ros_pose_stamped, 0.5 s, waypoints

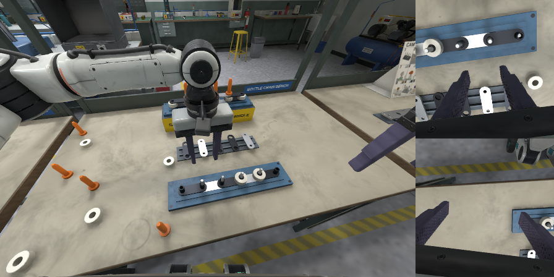R 315 -389 198, 0 0 -100, 0 100 0, 128. L 399 11 110, 0 -1 -100, -20 98 -1, 55. Base. Camera 150 0 450, 69 0 -72, 0 -100 0
right_pose: {position: {x: 0.3151, y: -0.3895, z: 0.1983}, orientation: {x: 0.000, y: 1.000, z: 0.001, w: 0.000}}
right_gripper: {position: 0.1280}
left_pose: {position: {x: 0.3989, y: 0.0106, z: 0.1099}, orientation: {x: -0.103, y: 0.995, z: -0.005, w: 0.001}}
left_gripper: {position: 0.0551}
base: {forward: 0.0000, left: 0.0000, turn_left: 0.000}

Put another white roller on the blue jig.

right_pose: {position: {x: 0.3151, y: -0.3894, z: 0.1983}, orientation: {x: 0.000, y: 1.000, z: 0.000, w: 0.000}}
left_pose: {position: {x: 0.4514, y: 0.1864, z: 0.1003}, orientation: {x: -0.104, y: 0.995, z: -0.001, w: -0.001}}
